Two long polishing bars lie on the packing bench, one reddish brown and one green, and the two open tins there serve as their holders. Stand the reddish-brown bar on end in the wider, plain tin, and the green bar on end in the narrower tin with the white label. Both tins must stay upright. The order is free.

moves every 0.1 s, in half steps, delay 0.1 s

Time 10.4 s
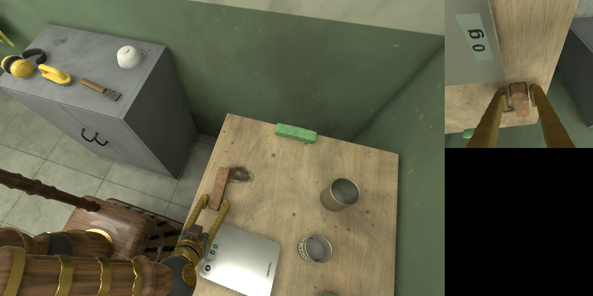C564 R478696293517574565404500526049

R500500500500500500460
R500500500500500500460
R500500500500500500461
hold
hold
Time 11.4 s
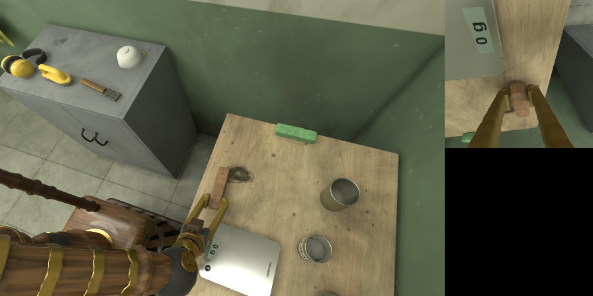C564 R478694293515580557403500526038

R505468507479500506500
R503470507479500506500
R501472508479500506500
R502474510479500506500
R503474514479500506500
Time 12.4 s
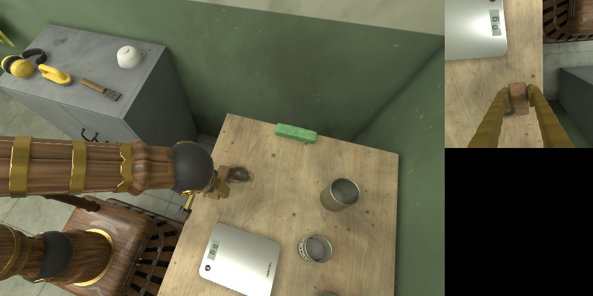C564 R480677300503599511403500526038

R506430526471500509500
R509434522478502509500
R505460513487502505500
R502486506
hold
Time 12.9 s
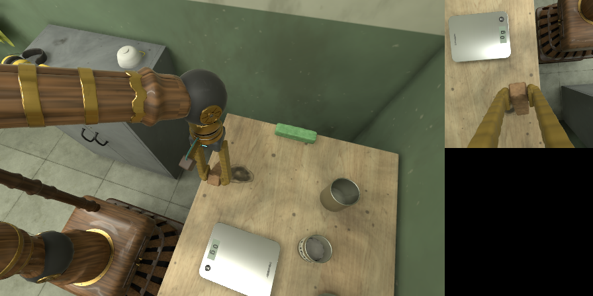C564 R481663305498599489404501527038

hold
R502476499497492499500
R513452499493486498500
R533434496488478496500
R551424493483472494500
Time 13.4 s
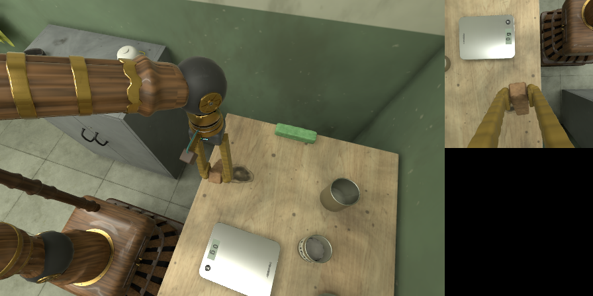C564 R484656305499599486402502519038

R572426491481472495500
R586434488481472495500
R594448487483474494500
R601456489484474491500
R604466492484476493500
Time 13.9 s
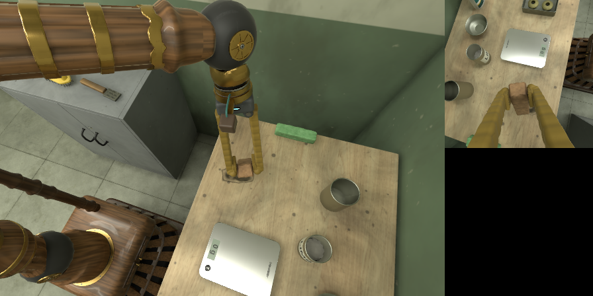C564 R503640302508595472400507495038

R607470493484476493500
R606478491484476493500
R605484489484476493500
R607488488484476493500
R610492490484476493500
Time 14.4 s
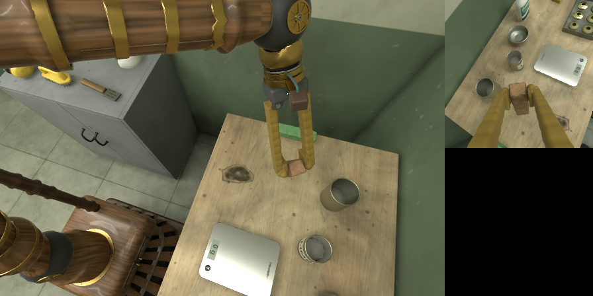C564 R534632300521589460405509469038

R610498490484474491500
R607502488484472491500
R604506487482470492500
R601512489479468491500
R586516490479468491500
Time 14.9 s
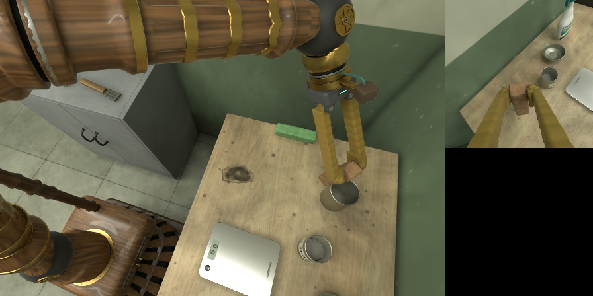C564 R564633296536581454416506446038

R565518492482468492500
R539516496484474493500
R516514498490482495500
R504506500495490498500
R500502500
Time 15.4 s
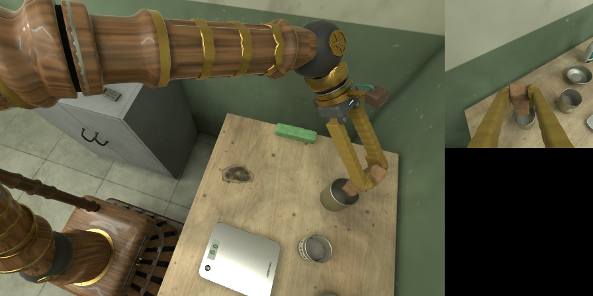C564 R577637295551572453431502428038

hold
hold
R498510501498500501500
R496524501
R496532501498502501500
R496538501499502503500
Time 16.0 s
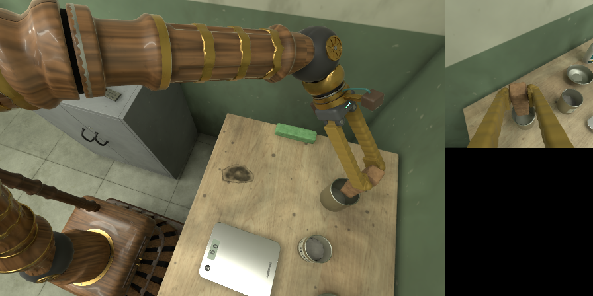C564 R576640295551571452431501427038

R501550502
R503560501
R500566500
R496566500
R498560501
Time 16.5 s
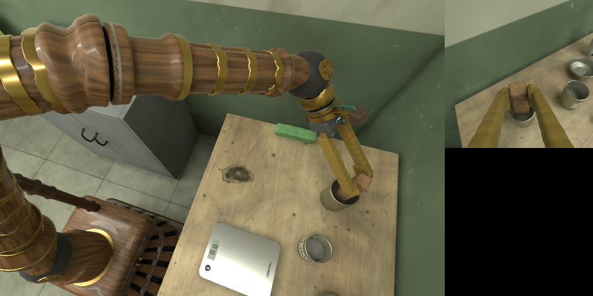C564 R576655295550571451431500428038

R498552501
R501538502
R500528500500500500524
R500516500
hold
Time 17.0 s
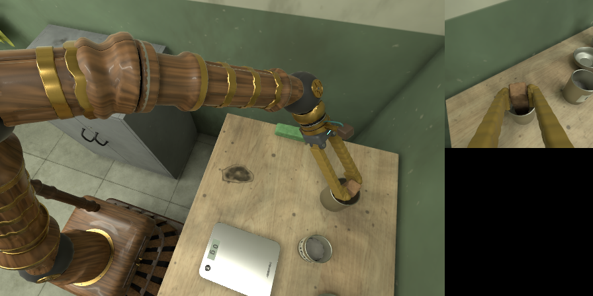C564 R576669295550571451431500428038

hold
hold
hold
R497498499
hold
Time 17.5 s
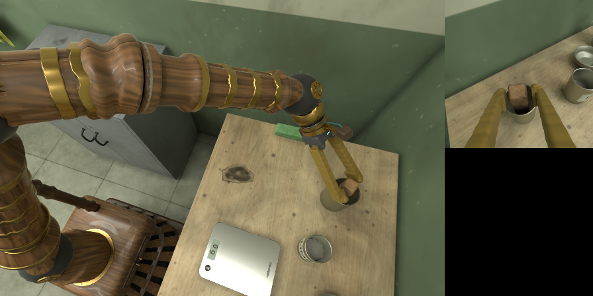C564 R576670296550571451431500428060

hold
hold
R495476504500500500504
R491450510501500502500
R487436516505498509500
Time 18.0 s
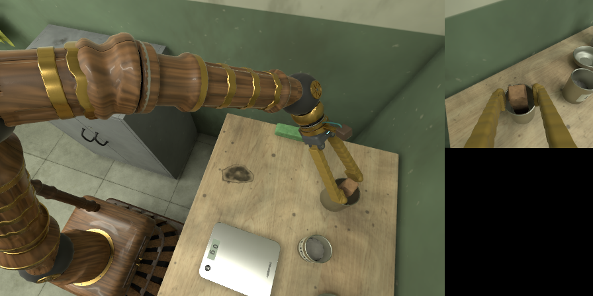C564 R576668296550571451431500428062

R486436520508496516500
R487438527512494521500
R488446530516492526500
R492452540518490530500
R494456550519490531500
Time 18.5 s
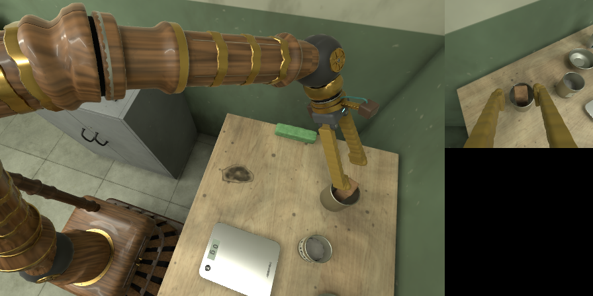C564 R572651302541582460435496424066

R495464558520490531500
R496472562520490531500
R497482565519490533500
R501492568519490533500
R501502568521490533500
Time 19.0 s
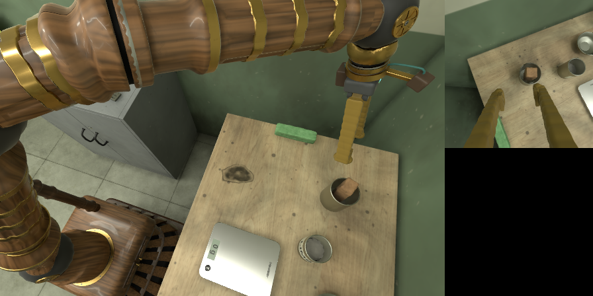C564 R571641318517596479444492417066

R501514568521492533500
R501526568519492533500
R498534567519490533500
R497548563521490533500
R497560559521490533500
